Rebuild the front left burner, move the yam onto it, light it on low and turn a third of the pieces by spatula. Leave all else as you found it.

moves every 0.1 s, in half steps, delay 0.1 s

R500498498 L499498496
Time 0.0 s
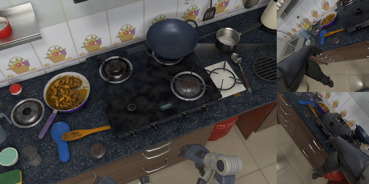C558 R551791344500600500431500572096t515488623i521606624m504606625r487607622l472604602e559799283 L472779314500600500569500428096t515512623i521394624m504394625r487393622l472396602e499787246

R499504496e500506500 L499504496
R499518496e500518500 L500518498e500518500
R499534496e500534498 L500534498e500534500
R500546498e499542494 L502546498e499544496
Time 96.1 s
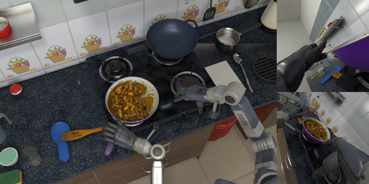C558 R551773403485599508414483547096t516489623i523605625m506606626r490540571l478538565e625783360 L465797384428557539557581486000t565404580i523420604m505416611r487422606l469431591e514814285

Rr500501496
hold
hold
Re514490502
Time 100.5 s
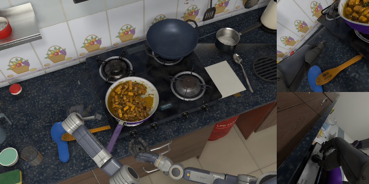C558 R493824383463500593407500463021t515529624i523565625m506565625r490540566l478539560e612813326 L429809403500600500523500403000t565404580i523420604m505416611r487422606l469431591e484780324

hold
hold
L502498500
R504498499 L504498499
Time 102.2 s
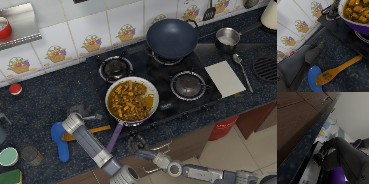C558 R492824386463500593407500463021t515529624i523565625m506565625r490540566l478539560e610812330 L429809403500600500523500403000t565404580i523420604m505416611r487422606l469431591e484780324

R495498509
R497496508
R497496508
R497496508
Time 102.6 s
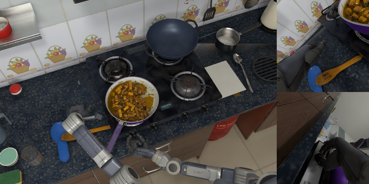C558 R490824389463500593407500463021t515529624i523565625m506564625r490540566l478539560e609811333 L429809403500600500523500403000t565404580i523420604m505416611r487422606l469431591e484780324

R504498498t500501500m500502501
hold
hold
hold
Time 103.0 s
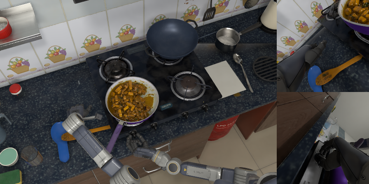C558 R490824389463500593407500463021t516529624i523565625m506565625r490540566l478539560e609811333 L429809403500600500523500403000t565404580i523420604m505416611r487422606l469431591e484780324

hold
hold
Rt500505500i500496500m500495500
hold
Rt499500500m500499500
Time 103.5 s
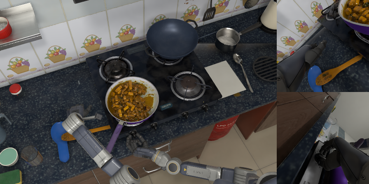C558 R490824389463500593407500463020t515529625i523564625m506565626r490540566l478539560e609811333 L429809403500600500523500403000t565404580i523420604m505416611r487422606l469431591e484780324

R502498500t500500499i500496500m500500499
R502498502i500496500
R500498502t500503499i500499500m500498499
Rt500510498i499498499m500495498r500500499l501500499
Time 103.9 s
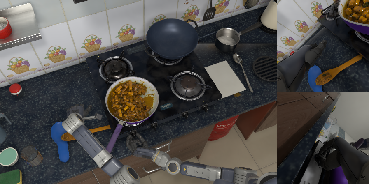C558 R490824389463500593407500463018t515529624i524560626m506564626r490540566l478539560e609810333 L429809403500600500523500403000t565404580i523420604m505416611r487422606l469431591e484780324

Rt501511497i499497498m500494498r500500498l501500498
Rt501512497r500500497l500500497
Rt501513497i499495499m500493498
R502498502503502494500t501514496i499495498l500500498
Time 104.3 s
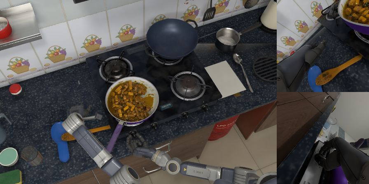C558 R490824389463500593407500463018t515529624i523561625m506564626r491540564l479539558e609810333 L429809403500600500523500403000t565404580i523420604m505416611r487422606l469431591e484780324

R502498502507502479500t501515496i499494498m500492497r499501499
R498482502531500458500t501516495m499491496r499501499
R497472504546498438500t501517495i499493498r500501499l500501499
R501492504534502423500t500518494i499492497m499492496r500500499
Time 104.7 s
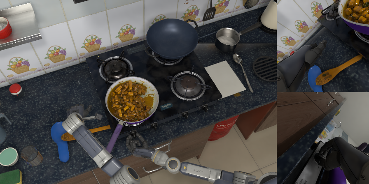C558 R490823389463497593408517464018t516530625i524561625m506563625r490541562l479539556e607812331 L429809403500600500523500403000t565404580i523420604m505416611r487422606l469431591e484780324

R506516503521506413500t500517494i498490497m500497499r500500499
R506518503523506410500t500517494i498488496r500500499l501500499
R504508503527504416500t503515495m500496499
R504504503528502420500t506517494i499489496m500495498r500500499
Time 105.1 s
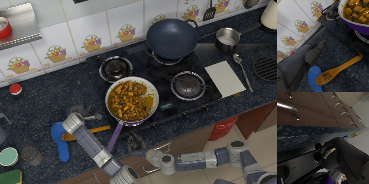C558 R490823389462498593434571475009t513536623i523563625m506557623r490541561l478540555e600792357 L429809403500600500523500403000t565404580i523420604m505416611r487422606l469431591e484780324

R504502503530502421500t507518494i499488497m500494498l500500499
R506502503530504421500t507520492i498487496r500501499
R506500503530504421500t507521492i498486496m500493497
R507498505532502421500t507522491i498485495m499492496r500501499
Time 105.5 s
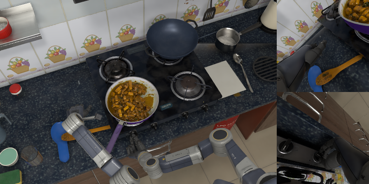C558 R490824388462500593486599495008t513536623i524563626m506556623r490541560l479540554e580779362 L429809403500600500523500403000t565404580i523420604m505416611r487422606l469431591e484780324

R507498505532502421500t507523491i498484495m499491496
R507496505532502421500t507525489i497483494l500501499
R505494505532502421500
R504492503533502425500t508527488i496482493m500489494r500500499
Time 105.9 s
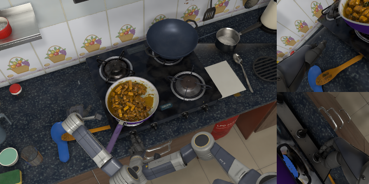C558 R490825388462501593544588517008t513537623i525562626m505556623r490542559l478541554e562774355 L429809403500600500523500403000t565404580i523420604m505416611r487422606l469431591e484780324

R502492504529502432500
R502492504526500438500t509528487i497480493m500488494
R502490504524500449500
R502490504519500461500t509529485i497479491m499487493r499501499l500500499
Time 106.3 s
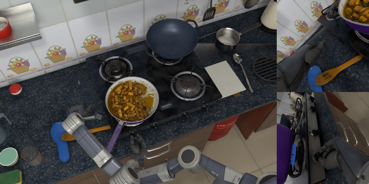C558 R490825389463501593581549532007t514537623i524563626m506555623r490542558l478541553e549775341 L429809403500600500523500403000t565404580i523420604m505416611r487422606l469431591e484780324

R501490504516498470500
R500490502513498476500t509531485i496478491m497485492
R500488502510498487500t509531484i496477490m497485491r500500499
Rt509532483i497476490
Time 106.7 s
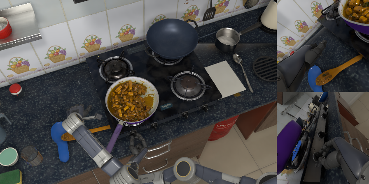C558 R490825389464502593591523534007t515538623i523564626m506555623r490543558l478541552e545779332 L429809403500600500523500403000t565404580i523420604m505416611r487422606l469431591e484780324

Rt510534482i498475490m504488493l500501499
R500492502
Li500500501
Rm502486492r500501499 Lt509512508i500496509m500498503r500502500
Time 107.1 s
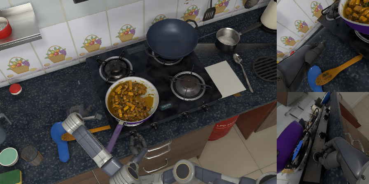C558 R490825389464501593591520535007t514538623i522564626m503555623r490543557l478542551e545779331 L429809403500600500523500403000t565404580i523420604m505416611r487422606l469431591e484780324

Lt510542527i500487518m500495506r500512496l501506498
Lt490572540i500478517m501485511r502529482l504517492
Lt451589535i501481509m501484510r503533469l507526480
Lt444567518i500493503m501485507r504523467l507522475
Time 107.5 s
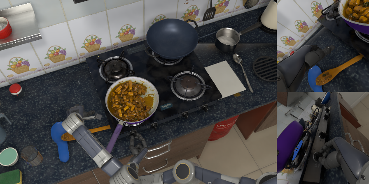C558 R490825389464501593591520535007t514537623i522564626m506555623r490543556l478542551e545779331 L429809403500600500523500403020t573442606i523405622m505409618r486436600l471438588e484780324

Lt462536503i500498500m501492503r502510482l506513480
Lt487517497i500499500r500502493l505504488
Rm499485491 Lt493507498r500501496l502501495
hold
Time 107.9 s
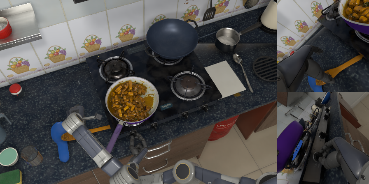C558 R490825389464501593591520535007t514537623i522564626m506555623r490543556l478542551e545779331 L429809403500600500523500403096t521508624i524395624m506394625r490459570l477461562e484780324

R500490500t507523490i499483494m499490495 L506502497t495493501i500509501m500507500
R503490494t502506498i500496499m500498499 L510516497502502498500t498487501i500512501m500513500l501500499
R506490485t500499500i500501500m500501500 L515532494501504496500t500486501i500513500m500512500
R511490474t500498500i499503500m501502500 L521546491503506496500i500511500m500512500
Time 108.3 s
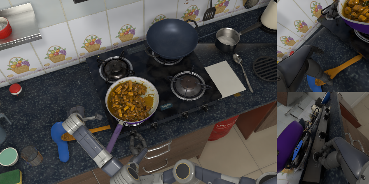C558 R491825389464501593591520535008t514537623i523564627m505556623r490543556l478542551e545779331 L430811403501600501523501403090t515507624i524403626m507401625r490460566l478461560e484781324

R518496469498498502500t499495500i499507500m500501499 L523554491503506496500i500512500m500512500
R530488470495496509500t500493500i500506500m500504499r500499501l500500501 L521554493503504496500i500513500m500512500
R543476476492494513500t500489501i501505499m500510501r500498503l501498503 L519550493503504496500t499498498i500505500m500511500
R553464487490490517500m500510502r500496505l501498506 L518542498501504496500t499491499i500505500m500505500
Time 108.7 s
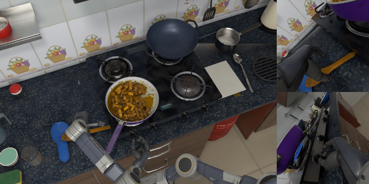C558 R494822383462500593590523537016t514533623i522568626m506559623r490543556l478542551e549777339 L434822402504600503519502402064t516496625i524418625m507416625r490460566l479461559e487786320

R558456496489488522500i501501500r500498506l500499503 L518532500t500489500m500503500
R564450500487488524500m500503501r500500504l501498503e575462581 L514526500t500497500m500502500
R570446499485488526500t501499500i501499500r500501503l501499503 L512526498502500500500t501486499i499509499m500509498r500500498l500499498
R573444501484486528500m500501500r500500502l501499503 L510522501t500499500i500501500m500501500r500499500l500499500
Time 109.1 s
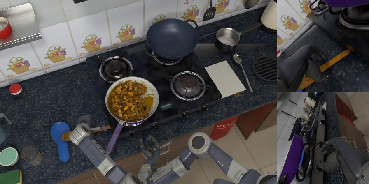C558 R506813381454502589582540541030t514525624i523571626m506569625r490540563l478540556e563770357 L437830402506600503517502402050t515487624i524423625m506422625r490460566l479461559e488789318

R575442500484486528500r500500502 L510518501t501487498i500505499m500504499r500500499l500500499
R575442502484486528500r500500502l500500502 L510512501t500502500i501496500m500496501r500500501l500500501
R571444503484486528500l500500501
R569444503484486528500 Li500496501l500500501
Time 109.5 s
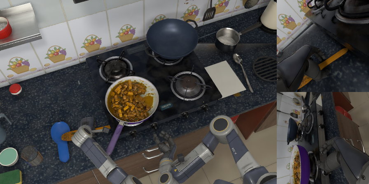C558 R521801381444503583566561543031t515524624i524570626m506570625r490540565l479539559e585762370 L438834402507600504517503402036t516478624i523427625m506426624r490460565l479461559e489791317

R568442499485486526500
R562448498487488524500
R550458500489490522500 Lt500501500
R534470500492492515500 L500498498
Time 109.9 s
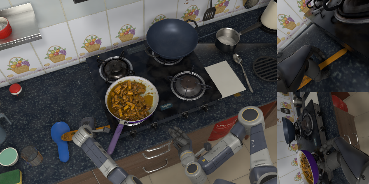C558 R535789381435501576548578540031t515524624i524570626m506570625r490541566l479539559e610754374 L439834403507600504517503402044t515483624i524423626m507423625r490460566l478461560e489791318

R516486498 Lt500502500
Lt500501500
hold
hold
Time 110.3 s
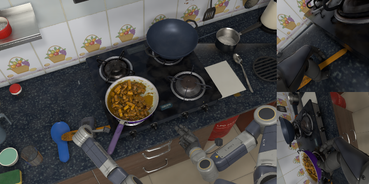C558 R540785381433499574541582539031t515524624i524570626m506570625r490541566l479539559e621751373 L439834403506600504517503402046t515484624i524423626m507423625r490460566l478461560e489791318

hold
hold
R499498496 L499498496
hold
hold
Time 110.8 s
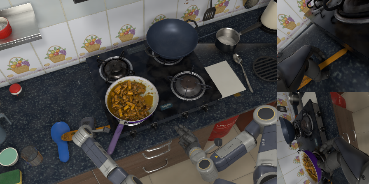C558 R539785381433499574542582539031t515524624i524570626m506570625r490541566l479539559e620751373 L439834403506600504517503402046t515484624i524423626m507423625r490460566l478461560e489791317

hold
Lt500496500i500505500m500504500
Lt500495500m500505500
Li500506500m500505500
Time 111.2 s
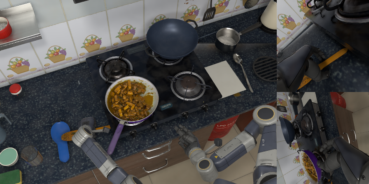C558 R539785381433499574542582539031t515524624i524570626m506570625r490541566l479539559e620751373 L438834403506600504517503402042t515482624i524426626m506425625r490460566l478461560e489791317

Lt500496500i500506500m500505500
Lt500497500i500506500m500505500
Lt500497500i500506500m500505500
Lt500497500i500506500m500505500
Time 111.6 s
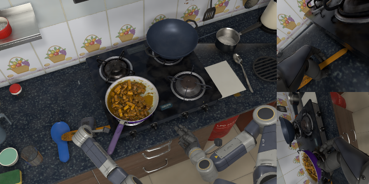C558 R539785381433499574542582539031t515524624i524570626m506570625r490541566l479539559e620751373 L438834403506600504517503402030t515478624i524433626m506432625r490460566l478461560e489791317

Lt500496500i500506499m500505500
R499500496 Li500506499m500505500
Lt500496500i500506500m500505500
Lt499499500i500500501m500505500
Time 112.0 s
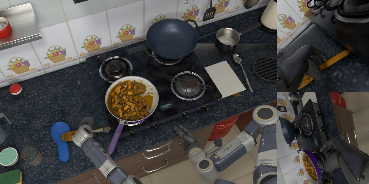C558 R539785381433499574542582539031t515524624i524570626m506570625r490541566l479539559e620751373 L438834403506600504517503402021t516475624i524439625m506438625r490460566l478461560e489791317

Lt499501500i500499500m500505500
Lm500505500
Lt501484496i499510497m499506497r500500499l501500499
Lt503468489i497517494m499511493r500500497l501500497
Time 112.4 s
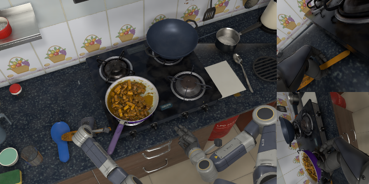C558 R539785381433499574542582539031t515524624i524570626m506570625r490541566l479539559e620752373 L438834403506600504517503402020t515476624i524439625m507442626r490460566l478461559e489791317

Lt505458481i496521491m499516489
Lt505460482m499517490r500500497l501500497
Li497521491r500500497l501500498
R502498498t500496501i500505501m500502501r500499501 Lm495518491l500500498
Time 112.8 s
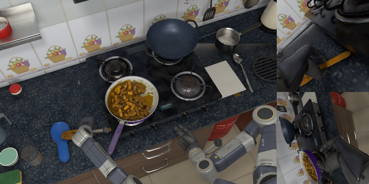C558 R539785381433499574542582539031t515524624i524570626m506570625r490541566l479539559e620752373 L438834403506600504517503402015t515472624i522442625m510442624r490460562l479461556e489791317

Rt499485502i499516502m500511502r500498512l501499504 Lr500500497l500500498
Rt500473501i498528500m499523502r498509538l501501526
Rt500470499i497528498m498525501r495539553l497524546 Lm502516491r500499497l500499498
Rt501478497i498517497m498525498r496564541l492558539
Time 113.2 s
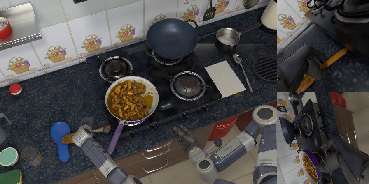C558 R539785381433499574542582539070t515505626i523592627m506586627r490541593l480537576e620751373 L438834403506600504517503402014t517472624i520441626m501444624r490460559l479461554e489791317

Ri499509498r498550518l491560517 Lt502461482i500522490m504514492r500499498l500499498
Rt500496499r502526501l495541497
Rr502512497l500516494 Lt500461482i500523490r499499499l500499499
Rm500501500l501506497
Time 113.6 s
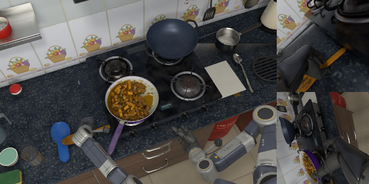C558 R539785381433499574542582539096t515488623i521606624m504606625r487599623l470601604e620751373 L438834403506600504517503402014t518472624i518441625m502444624r490459557l478459552e489791317

Rr500506499
Lt500461482i496521491r500499499e492502497
Le485506490
Li493518492m503518491r500499499e480508486
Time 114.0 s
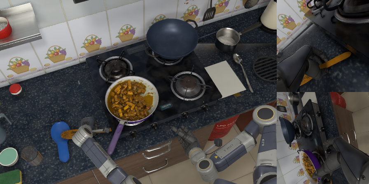C558 R539785381433499574542582539096t515488623i521606624m504606625r487607622l472604602e620752373 L438834403506600504517503402014t512473624i530444625m502442625r490458556l478459551e488791317

Le478506487
Rt500502501i500495501m500497500r500497500l500498501 Lt509461483m504520490e478506487
Rt500510501i500485501m500489500r500489500l501492504 L498496496t510461483i492517492m505521489
Rt500511501i500485501m500488500r500488500 L491492495
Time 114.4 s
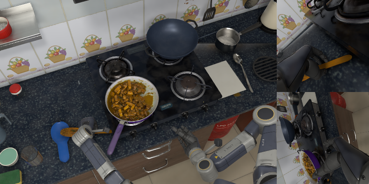C558 R539785381433499574542582539096t515489623i521602625m504605625r487605622l472603603e620752373 L438834402506600504517503402014t509472624i527445625m501441625r490457556l478458551e484793314

Rt500513501i500488500m500488500r500489500l501494503 L479488493t510461482i495519490m502520489
Ri500488500m500488500r500489500l500494503 L466484488i501519491m498517491
Ri500488500m500488500r500489500l500493503 L458474485
R500498498t500503498i500495500m500488500r500489500l500490502 L456464486
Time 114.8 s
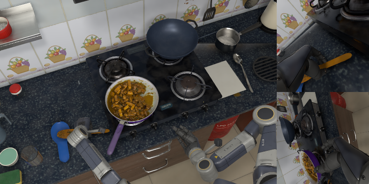C558 R539785381433499574542582539067t515504626i521584625m504588625r487589622l472594608e620752373 L433832401507600504517503402014t511472624i524444625m508442625r490457556l478458551e481792314

R492484499t500508499i500496500m500495500r500495500l500489501 L464446489t510460482
R480466501t500510500m500495500r500495500l500495500 L473428491t513461482m494520489
R466448502t500501500m500499500r500496500l500496500 L485416496
R456436504t501512499i500492499m500494499 L498410500t515461482i492517492
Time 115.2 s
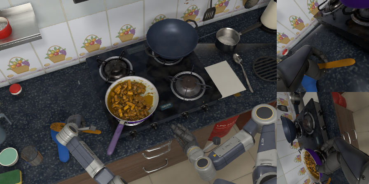C558 R536780381433499574542582539052t515512625i521578625m504579625r488581622l472583609e618750373 L425819399506600504517503402013t509471623i527446624m510440626r490457556l478458551e476787316

R448430507t500504500i500499500m500499500 L506406503
R444430507498502502500t500501500 L511406507t515460481i491518491m496521488
R439438514497504506500t499499500i500504500 L513406506
R434450519495506511500i500502500 L515408504t514460481i491519490
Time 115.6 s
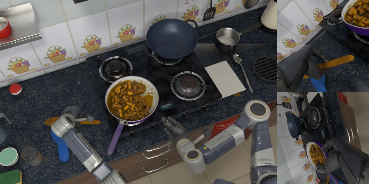C558 R524766383434499575541583537047t515515624i521576625m504577625r488578622l473581609e608745375 L426799400506600504517503402014t513472624i528445625m506441625r490457556l478458551e474779320

R426468524492510515500t500501500 L517406504m501518490
R421484528488512520500 L519404504t507459481m502514492
R419496531487514522500 L525410505500496498500t498461482m502509495
R422504532487516522500 L534420510499490496500t491465484m502506497
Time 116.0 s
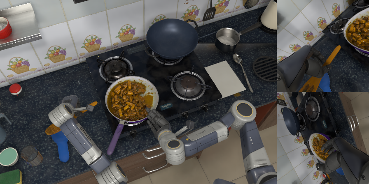C558 R508760390440498580534590528047t515516624i521578625m504577625r488578622l473581609e594744375 L430779402507600504518503402007t532468623i519441626m506450621r490457556l478458551e472770324

R424506534487516524500 L548432512499482496500t487467484i500525488
R424506534487514524500 L560444512501476494500t486467484
R424506532487514524500 L569460515501472492500t485466484
R424506532487516522500 L571472515501470490500t485465483
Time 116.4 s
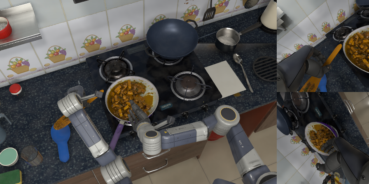C558 R490761398451497587520597514047t515516624i521578625m504577625r488578622l473581609e579747371 L441765405510599506532502405011t528470623i522441626m507446623r490457556l478458551e477764328

R433504529488514520500 L562480514501474492500
R449502523492510515500 L550484512501478494500t493463483i497524489m498515492
R472500514495504511500 L531490506t501464484i497522490m498520489
L514494500500496498500t510465485m498523487
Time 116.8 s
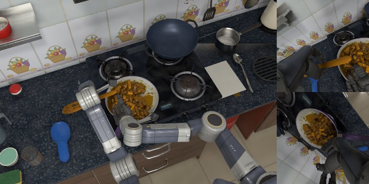C558 R477762404460499592508600505047t515516624i521578625m504577625r488578622l473581609e566748365 L453762408514599509549501413013t505469622i522444625m506438627r490457556l478458551e484764331

hold
Lt514464484i500519491m504522487
Lt513463484m501520489
R502498498
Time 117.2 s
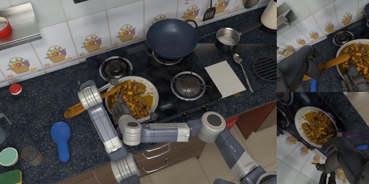C558 R476762404460499591507600505047t515516624i521578625m504577625r488578622l473581609e565748365 L453761408515598509550500413013t507471623i519444625m505441625r490457556l478458551e485764331

hold
Le475502491
Le451504482
Lt510461482m499518490e447502479
